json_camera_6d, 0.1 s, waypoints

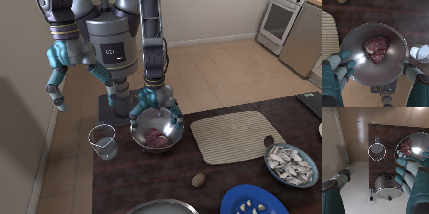R -284 -27 730, 6 84 54, 96 -20 21, 152, tips 0 -91 232, 37 89 235, 0 89 235, -37 89 235. L -23 78 909, 1 72 69, -97 16 -16, 157, tips 0 100 229, 37 -99 232, 0 -86 235, -37 -95 233. Camera 1597, 0 -72 -70
{"right": {"position": [-0.284, -0.027, 0.730], "rotation": [-0.282, -0.504, 0.816, 0.957, -0.203, 0.206], "gripper": 0.152, "thumb": [0.000, -0.091, 0.232], "index": [0.037, 0.089, 0.235], "middle": [0.000, 0.089, 0.235], "ring": [-0.037, 0.089, 0.235]}, "left": {"position": [-0.023, 0.078, 0.909], "rotation": [0.225, 0.670, -0.707, -0.974, 0.160, -0.158], "gripper": 0.157, "thumb": [0.000, 0.100, 0.229], "index": [0.037, -0.099, 0.232], "middle": [0.000, -0.086, 0.235], "ring": [-0.037, -0.095, 0.233]}}

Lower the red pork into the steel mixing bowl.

{"right": {"position": [-0.284, -0.027, 0.730], "rotation": [-0.276, -0.514, 0.812, 0.959, -0.201, 0.199], "gripper": 0.153, "thumb": [0.000, -0.092, 0.232], "index": [0.037, 0.089, 0.235], "middle": [0.000, 0.089, 0.235], "ring": [-0.037, 0.089, 0.235]}, "left": {"position": [-0.023, 0.050, 0.883], "rotation": [0.226, 0.680, -0.698, -0.974, 0.159, -0.160], "gripper": 0.125, "thumb": [0.000, 0.071, 0.233], "index": [0.037, -0.084, 0.236], "middle": [0.000, -0.078, 0.235], "ring": [-0.037, -0.078, 0.235]}}
